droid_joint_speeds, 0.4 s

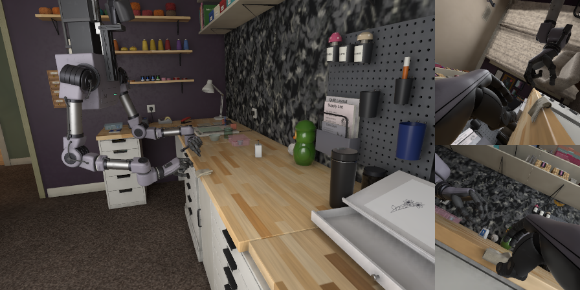R joints -14 2 99 109 -29 -101, 467 -94 27, 70 46 -55, 53 18 83, 44, tips 15 18 124, 23 76 125, 5 77 125, -11 40 66, -27 38 60. L joints 11 6 83 98 -73 -113, 513 53 73, 49 -71 -50, 16 64 -75, 19, tips 15 -30 124, 22 -63 126, 5 -64 125, -11 -40 66, -27 -38 59. Torso joints 502. Base. Camera 660 -1365 495, -2 97 -26, 100 2 -4

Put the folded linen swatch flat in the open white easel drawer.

[0.10, 0.03, -0.47, 1.02, -0.18, -1.16, 0.54, 0.000, 0.000, 0.000, 0.000, 0.000, 0.000, 0.000, 0.000, 0.000, 0.000, 0.000, 0.000, 0.000, 0.000, 0.000, 0.00, 0.00, 0.00, 0.00, 0.00, 0.00, 0.80, 0.000, 0.000, 0.000, 0.000, 0.000, 0.000, 0.000, 0.000, 0.000, 0.000, 0.000, 0.000, 0.000, 0.000, 0.000, 0.000, 0.000, 0.000, 0.000]
